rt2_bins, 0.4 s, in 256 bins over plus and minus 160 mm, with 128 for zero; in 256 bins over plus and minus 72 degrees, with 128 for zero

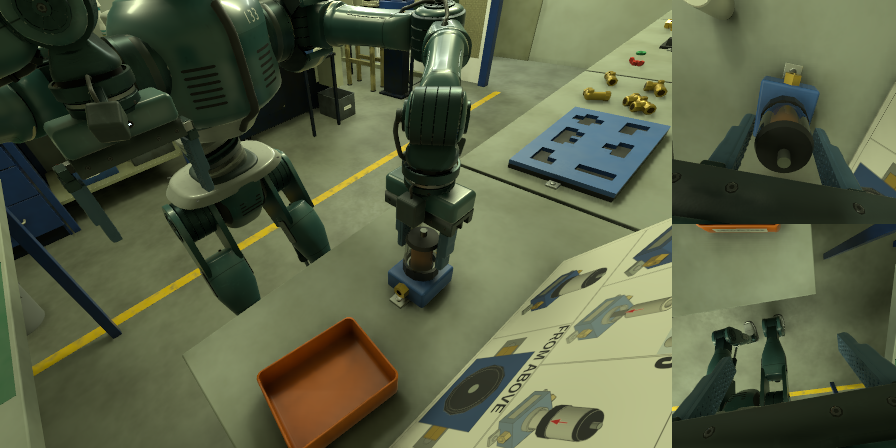R 302 -242 227, 0 0 -100, 0 -100 0, 110. L 514 14 81, -1 0 -100, 100 -9 -1, 61. Base. Camera 701 -312 455, -58 50 -65, 71 69 -10

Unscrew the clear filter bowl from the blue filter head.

0 128 128 128 128 128 128 0 128 128 128 128 128 46 114 128 128 128
